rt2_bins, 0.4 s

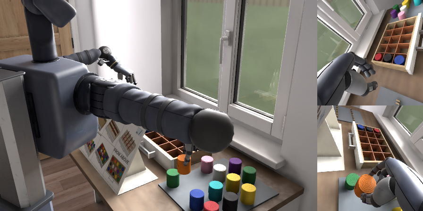R 331 -336 153, -12 23 -97, 87 50 1, 30, tips 15 16 125, 15 76 125, 6 45 63, -10 42 56, -22 42 51. L 652 158 244, 3 -9 -100, -31 95 -9, 16, tips 15 -31 125, 24 -62 125, 7 -63 125, -10 -40 66, -21 -39 60. Camera -529 -745 753, 79 48 -38, 51 -86 -2

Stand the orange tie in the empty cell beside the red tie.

0 184 161 129 127 128 119 217 128 128 128 128 128 128 128 128 128 128 128 128 128 128 128 128 128 128 128 128 128 213 128 128 128 128 128 128 128 128 128 128 128 128 128 128 128
